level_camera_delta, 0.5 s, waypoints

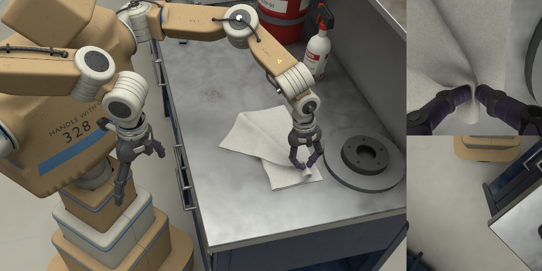R -134 724 514, 0 100 0, 54 0 84, 126, tips 0 -74 146, 0 74 147. L 301 954 717, 19 97 -13, 96 -16 21, 1, tips 0 9 146, 0 -9 147. Camera 1883, 0 76 66, 100 0 0

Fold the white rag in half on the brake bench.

R500500500i500500500 L515510503498500497547t500526500i500475500
